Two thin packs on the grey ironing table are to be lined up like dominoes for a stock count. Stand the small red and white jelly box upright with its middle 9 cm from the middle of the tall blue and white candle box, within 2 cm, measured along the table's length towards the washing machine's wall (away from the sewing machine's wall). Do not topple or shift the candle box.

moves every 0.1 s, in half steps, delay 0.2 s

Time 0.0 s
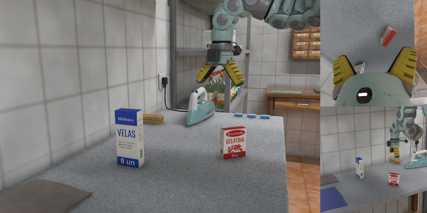C512 R545525453497600500578502437087e586474443

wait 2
R500500500500496500500
R501502499500492500500
R503502497499486501500
R507504496499480501500
R508504494499472501500e510508496
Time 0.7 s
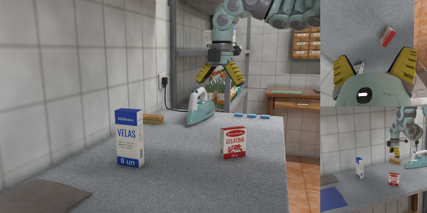C512 R545525453497600499581502441087e586474443

R510506493499468504500e513512496
R508506494499462504500e515510495
R511506494499458504500e515510495
R510506490499452507500e515512493
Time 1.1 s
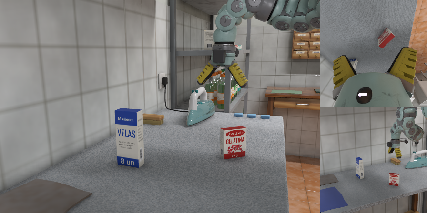C512 R547526451495600497592504461087e589476442

R511506488499450507500e520510491
R511506488500446508500e520510491
R511504488500442508500e520510491
R511504488500440511500e521512490
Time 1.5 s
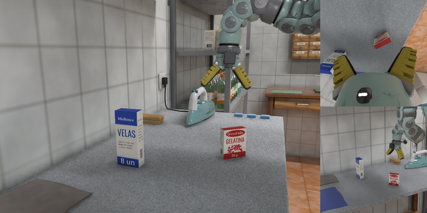C512 R549527449491599494600509495087e593478440

R510504487502438513500e521512490
R508502486503436514500e521512487
R508502486506436514500e520512485
R508500489507436515500e521510484
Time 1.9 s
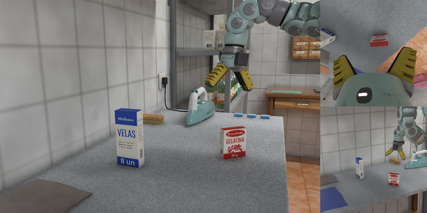C512 R551528446486599491591517538087e597480438

R507500487509436517500e521510484
R505496489509438517500e518510484
R505496489510438518500e518510484
R504494490513440518500e517510483
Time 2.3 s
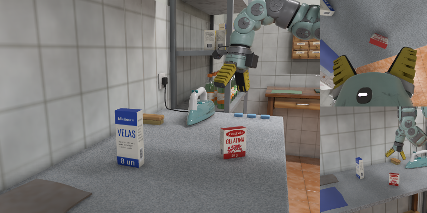C512 R553527444479597489563522575087e601483435

R501494490513444518500e514510483
R503494491513448515500e512508484
R503494494513450515500e512506484
R501494493514454517500
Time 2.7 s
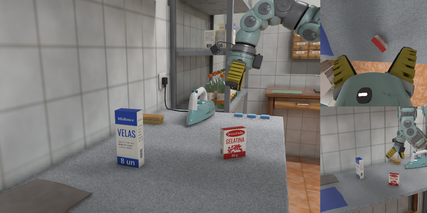C512 R553526442472595488525519595087e604484431

R499492496516458515500e511506486
R499492496516462512500e505508486
R497492497513468512500e504506487
R501494499510472510500e507502490
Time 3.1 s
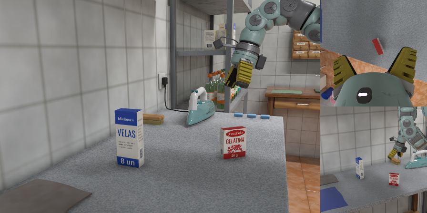C512 R553524441465593489493510599087e606485428

R501496499510478507500
R500496497509482505500
R500498497504488504500e503504494
R500498500503492503500
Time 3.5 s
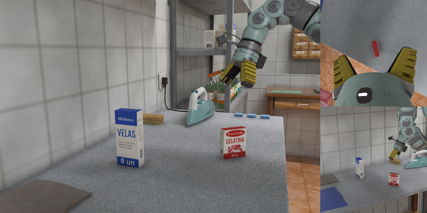C512 R553523440462592489476502597087e608485427

hold
hold
hold
R500502500
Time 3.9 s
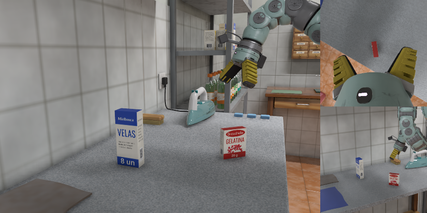C512 R553523440461592489473500596087e608486427

R500512500e500514497
R500528500e500530497
R501544499e501544499
R500556500e503548497
R500554500e503548497
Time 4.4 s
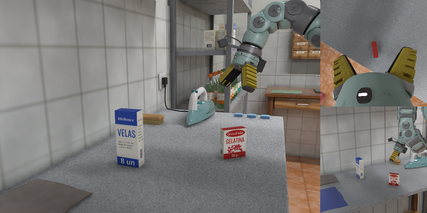C512 R553528440461592489473500596087e608491426

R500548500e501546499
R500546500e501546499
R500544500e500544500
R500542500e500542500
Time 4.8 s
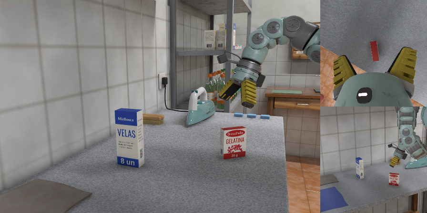C512 R553539440461592489473500596087e608501426

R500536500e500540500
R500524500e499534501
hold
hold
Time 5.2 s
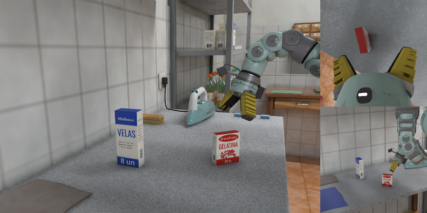C512 R553546440461592489473500596087e608509426

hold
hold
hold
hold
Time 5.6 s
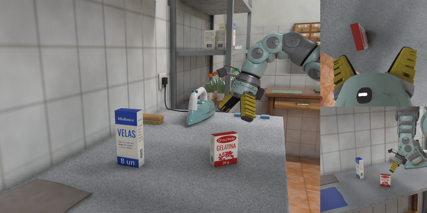C512 R553546440461592489473500596087e607509426

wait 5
R490500485e500496500
R477500467500498500500e497492503
R465500450500494500500e492488506
R461500446500494500500e487484510
R464500448500494500500e482484510
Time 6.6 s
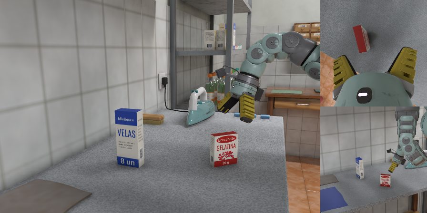C512 R550547436462592489472500596087e606508427

R467498457e479492505
R480498475499498501500
hold
hold
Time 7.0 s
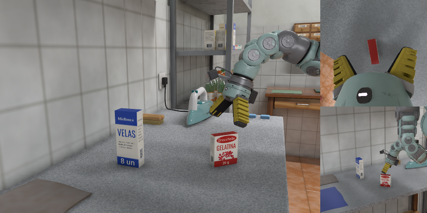C512 R543546426462592487469500595087e603506428

hold
hold
R500506500
R500518500e500516500
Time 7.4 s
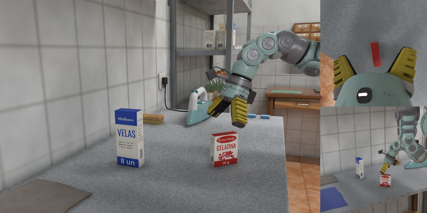C512 R543546426462591487468501595087e603506428

R500534500e500532500
R500548500e500544500
R500550500e500544500
R500546500e500542500
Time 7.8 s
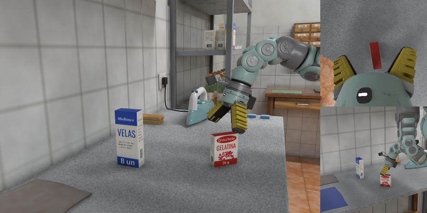C512 R543553426462591487468501595087e603512428

R500540500e500540500
R500536500e500540500
R500524500e499536501
hold
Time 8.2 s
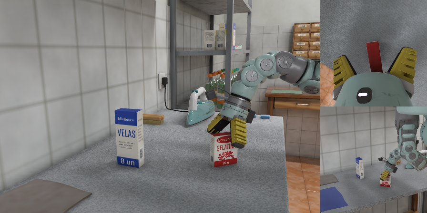C512 R543561426462591487468501595087e603518428

hold
hold
hold
R500502500
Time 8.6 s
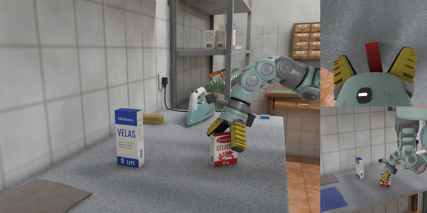C512 R543563426462591487468500595087e603523428

R500502500500498500460
R500500500500500500460
R500500500500500500460
hold
R500502500500500500460
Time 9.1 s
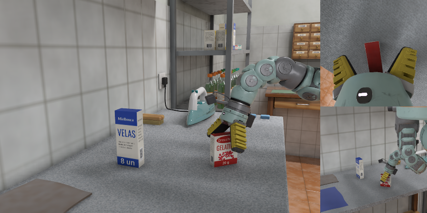C512 R543563426462591487468500595086e603523428

R500500500500500500460
R500500500500500500460
R500500500500500500460
R500500500500500500460
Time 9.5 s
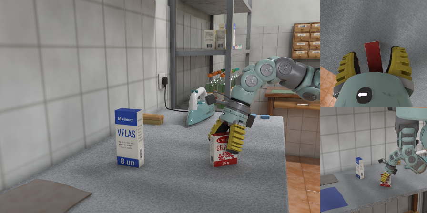C512 R543563426462591487468501595063e603523428

R500500500500500500463
hold
hold
hold
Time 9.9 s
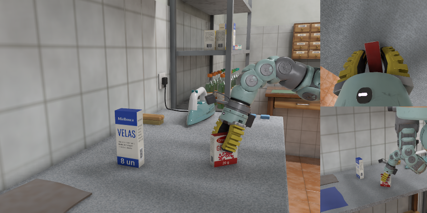C512 R543563426462591487468500595025e603523428

hold
R500498500
R500488497e500492506
R499476499e500484511
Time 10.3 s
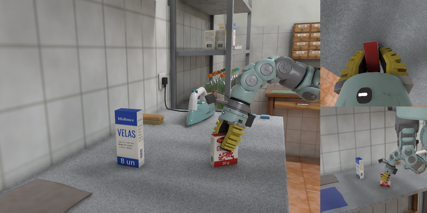C512 R543563426462591487468500595021e603523428

R500470500e499480516
R500470503501498501500e502462530
R501472501500500500500e506444539
Re505454530
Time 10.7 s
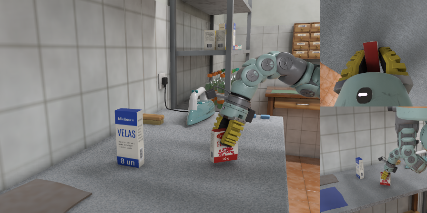C512 R543558426462591487468500595021e603518432

R500494500
hold
hold
R471498489500508500500e470512496
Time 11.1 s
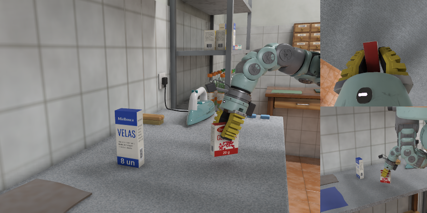C512 R543555426462592487468500595021e603512436

R442496480500518500500e439516494
R417492468500524500500
R410490464503528500500
R403492457501532501500
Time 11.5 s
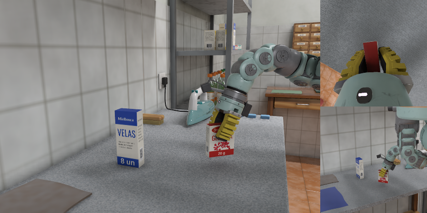C512 R535555423461591489476501597021e593514435

R400494454501534501500
R401496452501532501500
R400496454501532501500
R400496457501532501500
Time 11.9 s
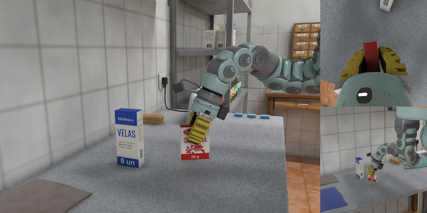C512 R518554416460592497494501600021e576516430

R403496457501532501500
R403496465500532503500
R402496475500532503500e416488417
R413498489501528501500e425486422
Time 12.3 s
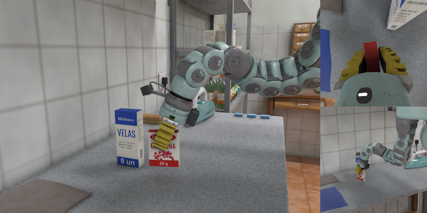C512 R498554407461592506517500599021e556515417

R425496500501524501500
R432496510503522503500
R441500515503516503500e448472461
R454510522501508501500e456480482
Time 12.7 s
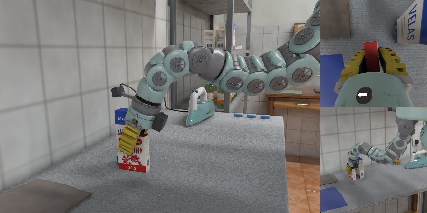C512 R478554404463592514538501593021e536509399

R461516532501504501500e460478498
R469522529
R481526523
R493528516
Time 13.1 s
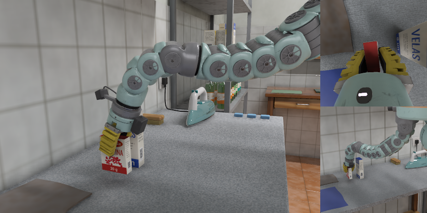C512 R468557408464592517543500590021e527504395

R497522511
R500516506
hold
hold
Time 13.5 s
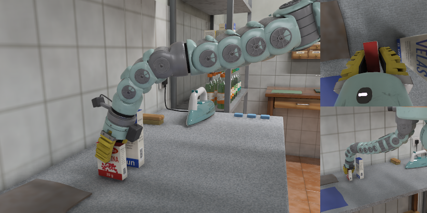C512 R467562410464592518543500590021e524501396

hold
R501502501500500500531
hold
hold
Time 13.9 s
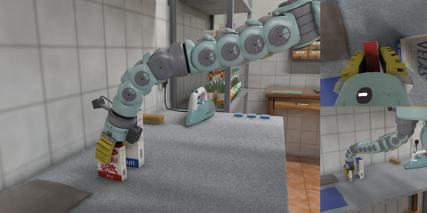C512 R467563410464591518544500590021e524501396

hold
hold
hold
hold
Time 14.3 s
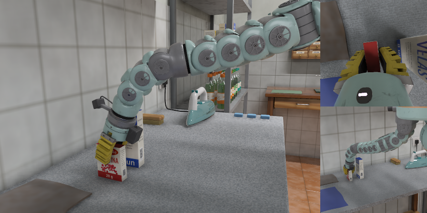C512 R467563410464591518543500590027e525502396

hold
R501496499
R507484496e508494489
R513470493e514482480
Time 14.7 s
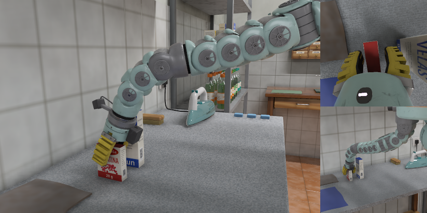C512 R467563410464591518544500590049e525502396

R515460490e519482480
R518450490500502500500
R524432481
R522420471
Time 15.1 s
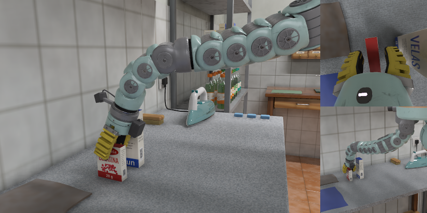C512 R469557409463591518544500590049e528500393

R518426464e519488507
R514446469e507490504
R505470483e501490499
hold
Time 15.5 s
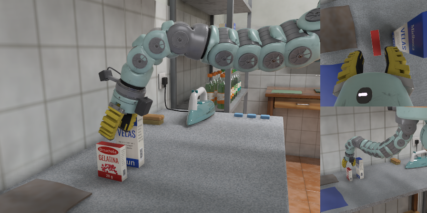C512 R474541403463591518544500590049e534498394

R500500500
hold
hold
hold
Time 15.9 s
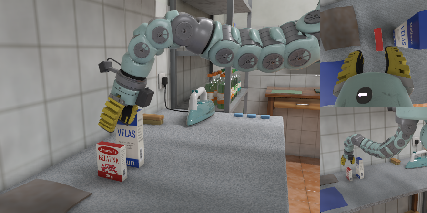C512 R474539401464591518544500590049e534497394

hold
hold
hold
hold
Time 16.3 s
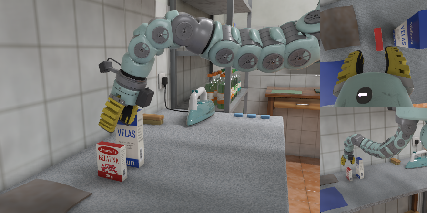C512 R474539401464591518544500590049e534497394

hold
hold
hold
hold
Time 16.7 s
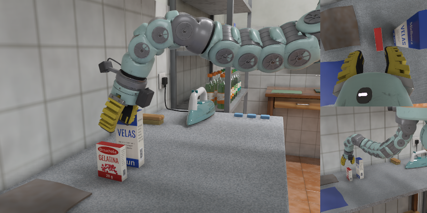C512 R474539401464591518544500590049e534497394

done
